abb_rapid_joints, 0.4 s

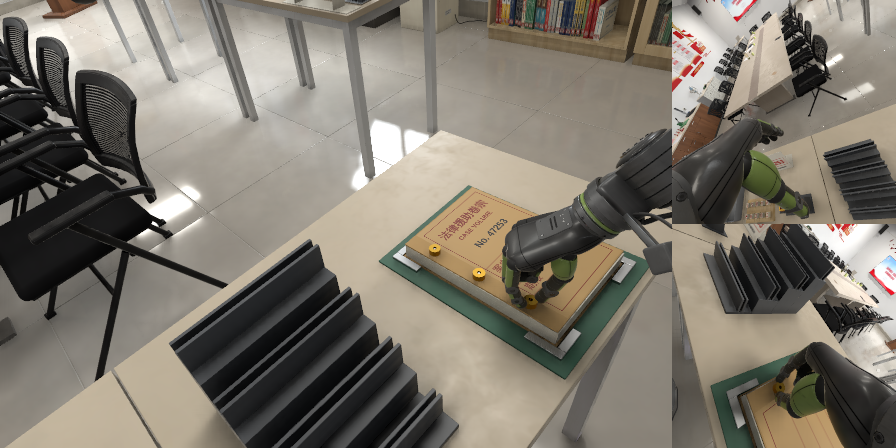R joints 81 87 -121 133 -154 33 -125, 330 -290 50, 0 1 -100, 93 38 1, 3, tips 11 34 124, 20 58 126, 7 45 69, -10 41 62, -21 40 57. L joints 112 7 -53 70 61 -115 51, 515 29 540, 0 0 -100, -100 0 0, 96, tips 15 12 123, 21 -106 124, 4 -106 125, -13 -107 122, -28 -104 102. Torso joints 431. Camera 270 132 567, 49 -57 -66, -83 -53 -16
T_ROB_R: MoveAbsJ [80.7,87.3,-120.7,132.5,-153.8,33.5,-125.2], vmax, fine, tool0;
T_ROB_R: g_MoveTo 2.9;
T_ROB_R: Set_thumb [10.6,33.6,124.0];
T_ROB_R: Set_index [20.4,58.2,125.6];
T_ROB_R: Set_middle [6.6,44.7,69.1];
T_ROB_R: Set_ring [-9.7,41.2,61.7];
T_ROB_R: Set_little [-21.1,39.6,56.7];
T_ROB_L: MoveAbsJ [111.5,7.4,-53.3,69.7,61.1,-115.0,50.7], vmax, fine, tool0;
T_ROB_L: g_MoveTo 96.0;
T_ROB_L: Set_thumb [15.0,12.0,123.1];
T_ROB_L: Set_index [21.1,-105.6,124.2];
T_ROB_L: Set_middle [4.0,-106.2,125.3];
T_ROB_L: Set_ring [-12.6,-106.9,121.5];
T_ROB_L: Set_little [-28.2,-104.4,102.2];
Set_torso [430.5];

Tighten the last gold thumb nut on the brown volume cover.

T_ROB_R: MoveAbsJ [80.7,87.4,-120.7,132.6,-153.8,33.6,-125.2], vmax, fine, tool0;
T_ROB_R: g_MoveTo 3.4;
T_ROB_R: Set_thumb [16.5,30.3,123.9];
T_ROB_R: Set_index [15.2,61.6,125.4];
T_ROB_R: Set_middle [6.6,44.6,68.3];
T_ROB_R: Set_ring [-9.8,40.9,60.9];
T_ROB_R: Set_little [-21.0,39.6,56.8];
